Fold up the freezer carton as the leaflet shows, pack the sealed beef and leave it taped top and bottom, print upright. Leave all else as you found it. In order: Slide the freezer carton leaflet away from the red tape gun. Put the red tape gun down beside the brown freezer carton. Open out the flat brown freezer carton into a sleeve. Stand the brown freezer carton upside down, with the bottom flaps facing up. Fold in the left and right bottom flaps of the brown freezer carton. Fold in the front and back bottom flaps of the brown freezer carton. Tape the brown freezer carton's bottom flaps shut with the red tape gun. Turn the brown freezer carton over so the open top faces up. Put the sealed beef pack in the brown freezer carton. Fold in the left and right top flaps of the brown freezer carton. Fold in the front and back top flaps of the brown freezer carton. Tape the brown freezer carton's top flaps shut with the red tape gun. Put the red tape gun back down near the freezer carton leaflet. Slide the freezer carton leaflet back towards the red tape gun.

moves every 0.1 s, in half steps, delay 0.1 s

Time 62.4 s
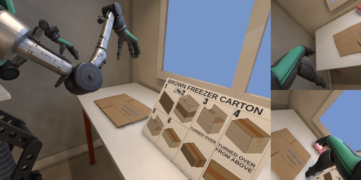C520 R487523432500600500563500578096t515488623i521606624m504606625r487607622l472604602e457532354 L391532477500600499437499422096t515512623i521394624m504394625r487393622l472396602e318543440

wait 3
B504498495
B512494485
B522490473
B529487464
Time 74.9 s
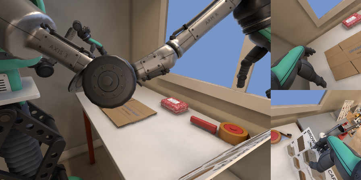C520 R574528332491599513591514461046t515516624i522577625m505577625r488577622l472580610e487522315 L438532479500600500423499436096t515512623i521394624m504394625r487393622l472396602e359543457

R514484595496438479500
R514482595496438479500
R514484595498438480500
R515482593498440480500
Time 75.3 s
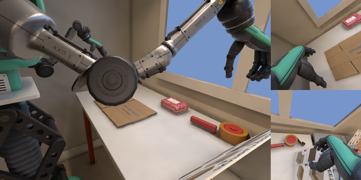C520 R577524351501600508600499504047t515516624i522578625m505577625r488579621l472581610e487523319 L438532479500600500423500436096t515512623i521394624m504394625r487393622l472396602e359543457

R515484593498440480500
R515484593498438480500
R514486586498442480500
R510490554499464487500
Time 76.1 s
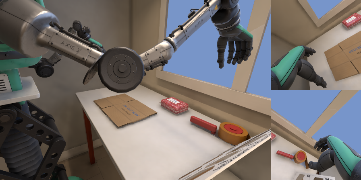C520 R581520372514599508585484551047t515516624i522578625m505577625r488579621l472581610e490519325 L438532479500600500423500436096t515512623i521394624m504394625r487393622l472396602e359543457

hold
R499502502 L500502500
R499508502e502506494 L500510500e500510500
R497518501e502518494 L500520500e501520503
R498530499e503532497 L500530500e502532505
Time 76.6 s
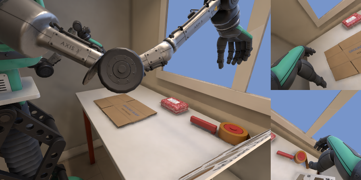C520 R581521373514599508585484550047t515516624i522578625m505577625r488579621l472581610e490521324 L438533479500600499423500436096t515512623i521394624m504394625r487393622l472396602e359545456

R500538500e504542500 L500538500e502540505
R502548501e504548500 L500548500e500548504
R502556501e503554497 L500556500e497552501
R500552500e503552497 L500552500e499550502
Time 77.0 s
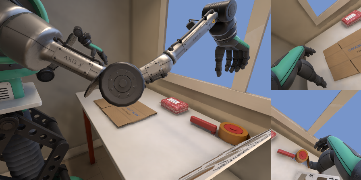C520 R581531373513599508585484551047t515516624i522578625m505577625r488579621l472581610e490531324 L438543479500600499423499436096t515512623i521394624m504394625r487393622l472396602e358554457

R500546500e504548500 L500544500e503546503
R500542500499500502500e504546500 L500540500499500502500e505544504
R500544500e504546500 L500544500e503544503
R500542500e504546500 L500542500e502544505
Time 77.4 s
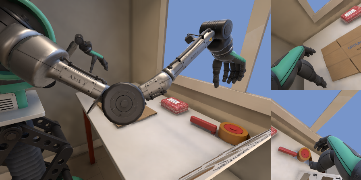C520 R581541373513599508585485551047t515516624i522578625m505577625r488579621l472581610e491541323 L438552479499600499423499436096t515512623i521394624m504394625r487393622l472396602e359564458

R500540500e505548498 L500540500e504544506
R500540500e505548498 L500540500e504546506
R500540500e505550498 L500542500e504548506
R500544500e504552500 L500544500e504548506
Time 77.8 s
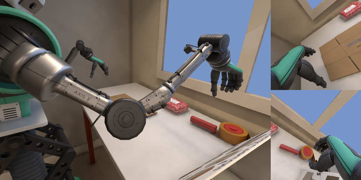C520 R581550373513599507585485551047t515516624i522578625m505577625r488579621l472581610e492551323 L438561479499600499423499436096t515512623i521394624m504394625r487393622l472396602e360573459

R500542500e507550499 L500542500e506548507
R500544500e507550499 L500542500e504548506
R500540500e507550499 L500540500e506548507
R500542500e507550499 L500542500e506548507
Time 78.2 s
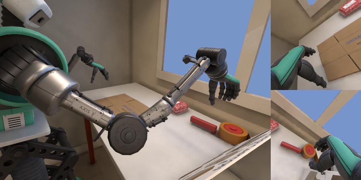C520 R581559373513599507585485551047t515516624i522578625m505577625r488579621l472581610e493562323 L438571479499600499423499436096t515512623i521394624m504394625r487393622l472396602e361583460

R501542498e507550499 L500542500e506548507
R500540500e507550499 L499542502e505548509
R500542500e507552499 L498542499e505548509
R498542499e508552497 L498542499e507550509
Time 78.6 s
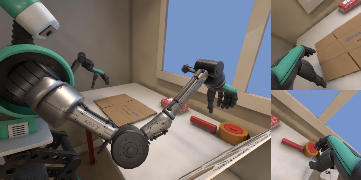C520 R581568373513599507585485551047t515516624i522578625m505577625r488579621l472581610e495572322 L438579479499600499423499436096t515512623i521394624m504394625r487393622l472396602e362593461

R498542499e510552498 L500542500e509550510
R500540500e510552498 L500540500e509550510
R500538500e510550498 L500540500e506546516
R498530499e512546497 L500532500e507540525
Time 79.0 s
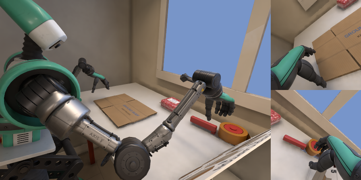C520 R581577373513599507585485551047t515516624i522578625m505577625r488579621l472581610e497583322 L438588479499600499423499436096t515512623i521394624m504394625r487393622l472396602e363603464

R498520499e514540497 L498522499e509532530
R499508497501500498500e510524498 L498512499501500498500e504520521
R499500497 L498502499e498506510
hold
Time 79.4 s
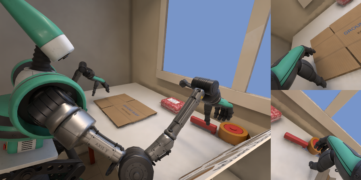C520 R581580373514599508585484550047t515516624i522578625m505577625r488579621l472581610e499588321 L438592479500600500423500436096t515512623i521394624m504394625r487393622l472396602e364608469

R498500499
hold
hold
Ri500501500
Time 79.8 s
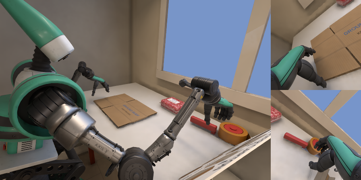C520 R581580372514599508585484551047t515516624i522578625m505577625r488579621l472581610e499588321 L438592479500600500423500436096t515512623i521394624m504394625r487393622l472396602e364607468

Rt500491501i500511500m499506500r500501500
Rt497473499i500530495m499517499r499513500l500506499
Rt500458489i499540488m500534493r499529496l499515496
Rt501463485i499536485m500541487r500540489l497533485
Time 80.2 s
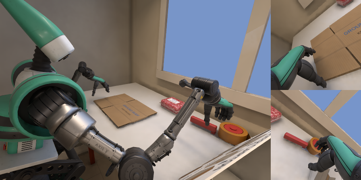C520 R581580373514599508585484551081t513497625i522598623m504589625r487586622l472584609e499588321 L438592479500600500423500436096t515512623i521394624m504394625r487393622l472396602e364607468

Rt501475484m500535485r501536485l497533480
Rt499488490i500512492r501522488l499526480
Rm500508494r500511493
Rr500505497l500506493
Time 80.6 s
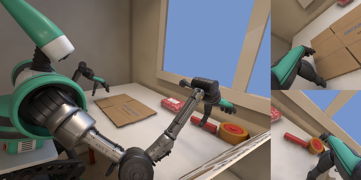C520 R581580373514599508585484551096t514465608i521628609m504629610r488627607l469622587e499588321 L438592479500600500423500436096t515512623i521394624m504394625r487393622l472396602e364607468

R512502503t501503502i500495504m500495504r500496504l501497503
R549504512t501504504
R586506523t501504504i500495504m500495504
R603506528t500502502i500499501m500499500l500501499
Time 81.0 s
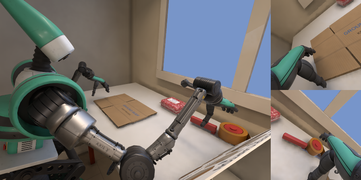C520 R587580374513599508585485551096t515467610i521625611m504626612r488625610l471618591e503584326 L438592479500600500423500436096t515512623i521394624m504394625r487393622l472396602e364607468

R605510529t500499498m500499500
R599520528t500501500i500499500
R581538523t500507504i500496503m500497502
R548562516t500513508i500493504m500496502
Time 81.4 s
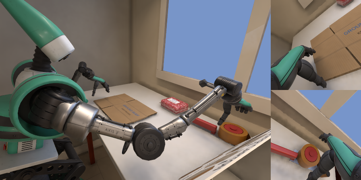C520 R608584380512599508585486551096t515468610i521623612m504624613r488624610l471620590e509570339 L438592479500600500423500436096t515512623i521394624m504394625r487393622l472396602e364607468

R519580506t500497498i500501499m500501500
R504582500t500494497i500503498
R501566498t500494497
R500536500
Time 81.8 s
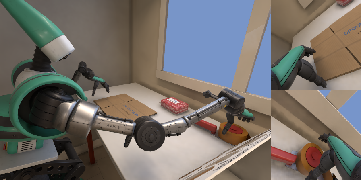C520 R612599381513599508585485551096t515469612i521623612m504624613r488624610l471620590e508574340 L438592479500600500423500436096t515512623i521394624m504394625r487393622l472396602e364607468

hold
hold
Rm500499501r500499501l500498502
Rt500505503i500496504m500495504r500495504l501495505
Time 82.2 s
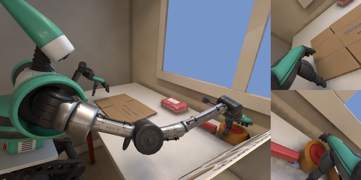C520 R612602381514599508585484551096t515470612i521623612m504625613r488624610l471619590e508575340 L438592479500600500423500436096t515512623i521394624m504394625r487393622l472396602e364607468

Rl501495505
Ri500495504m500495504r500494504l500495505
Rt500497498i500493504m500495503r500494504l500495504
Ri500493505m500495504r500495504l500495504
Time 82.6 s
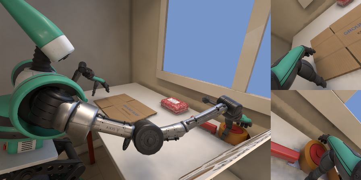C520 R612602381514599508585484551096t515473614i521618617m504618618r488617615l472612597e508575340 L438592479500600500423500436096t515512623i521394624m504394625r487393622l472396602e364607468

Ri500494504m500495504r500495503l500496503
Ri500494503m500495503r499494503l500496503
Ri500492504m500494503r499494503l500494504
Rt500499500m500494503r500495503l500494504
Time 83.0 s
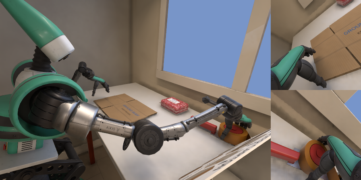C520 R612602381514599508585484551096t515470612i521610622m504612622r487610620l472606601e508575340 L438592479500600500423500436096t515512623i521394624m504394625r487393622l472396602e364607468

Ri500499501m500495503r500496502l500495503
Ri500499500m500495502r500495501l500497502
Rm500495501r500495500l500497502
Rm500495500r500495500l500497502
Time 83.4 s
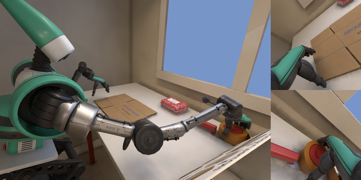C520 R612601382514599508585484551096t515469612i521609623m504605625r487604622l472601604e508575340 L438592479500600500423500436096t515512623i521394624m504394625r487393622l472396602e364607468

Rm500496500r500495500l500497502
Rm500495500r500495500l500496502
Rt500503501i500495502m500499500r500498500l500501500
Rt500506503i500493502m500499500
R499504497499500502500t500507504i500494502
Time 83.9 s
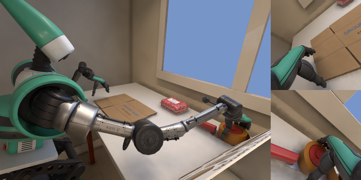C520 R612601381514599508585484550096t515469611i521607624m504603625r487599622l472598606e508575340 L438592479500600500423500436096t515512623i521394624m504394625r487393622l472396602e364607468

Ri500496501
Rm500497500
Rt500504502
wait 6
Rt498503502m500496501
hold
hold
R499502497t500502501i500499501m500498500l500501500
R499502497499500502500t501500500i500501500m500500499l500500501
R497500497498500506500t501499499m500501500r500501500l500501500
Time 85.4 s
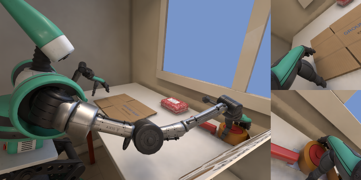C520 R612601381513599508585484550096t515470613i521608623m504603625r487599621l472598605e508575340 L438592479500600500423500436096t515512623i521394624m504394625r487393622l472396602e364607468

R497498497496500509500t500499498i500501499m500502500r500502500l500501499
R494498498494500510500t500498497i500503498m500502500r500503500l500502499
R494498498494500510500t500497497i500503498m500502500r500503500l500503499
R496498498t500496496i500512491m500512493r500510497l500508495
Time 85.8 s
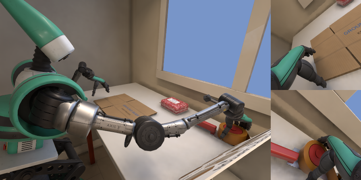C520 R611601381508600505586491551096t515468610i521611621m504607625r487602621l472600605e509571342 L438592479500600500423500436096t515512623i521394624m504394625r487393622l472396602e364607468

Ri500512490m500517488r500512495l500512492
Rt500498498i500511491m500518487r500520489l499516488
Ri500506496m500510493l498517486
Rr500511493l498511490
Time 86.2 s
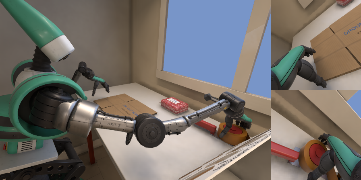C520 R611601380506600504586493551096t515464607i521624611m504625612r487620614l472613596e509570342 L438592479500600500423500436096t515512623i521394624m504394625r487393622l472396602e364607468

Rt500501501
Rt500504505i500495504m500495504r500494504l501495505
Rr500493505l501495505
Rt500504504i500494504m500495504r500494504l501495505
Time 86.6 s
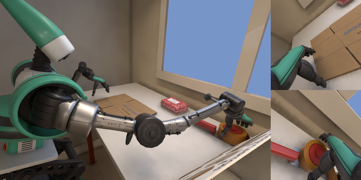C520 R611601380506600504586493551096t515467610i521623613m504624614r487623612l471618591e509570342 L438592479500600500423500436096t515512623i521394624m504394625r487393622l472396602e364607468

Rt500505503i500495504m500495504r500495504l500495504
Ri500495504m500495504r500495503l500495504
Rt500504502i500495503m500495503r500494503l500495504
Ri500493504m500495504r500494503l500495504
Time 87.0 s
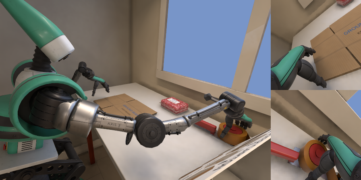C520 R611601380506600504586493551096t515472613i521617618m504618619r487616617l472611597e509570342 L438592479500600500423500436096t515512623i521394624m504394625r487393622l472396602e364607468

Rt500501501i500494503m500495503r500496503
Rt500501501i500496503m500495503r500497502l500495504
Rt500503503i500496503m500494503r500496503l500494504
Rt500504503i500498501m500495503r500495502
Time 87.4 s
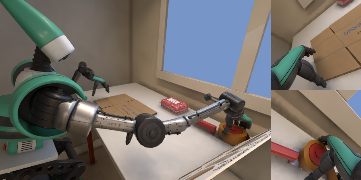C520 R611601380506600504586493551096t515474615i521611621m504612622r487610620l472605602e509570342 L438592479500600500423500436096t515512623i521394624m504394625r487393622l472396602e364607468

Rt500505503i500499500m500495503r500495501
Rt500505502m500495501r500494500l500498501
Rt500505502m500494500r500495500l500497502
Rt500506503m500499500r500494500
